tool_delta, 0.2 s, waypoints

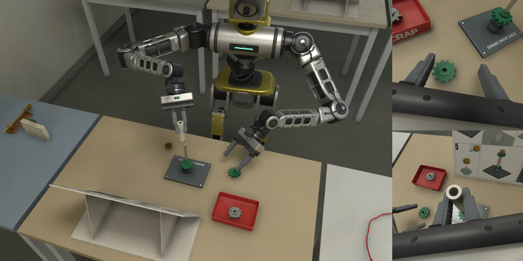R -90 823 792, 11 64 -76, -99 0 -15, 18. L 96 1007 795, -65 65 -39, -51 0 86, 75. Base. Camera 1070, -3 72 69, 100 5 0

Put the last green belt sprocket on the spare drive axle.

R495492506501500499495 L473487493512500490500 B499500500
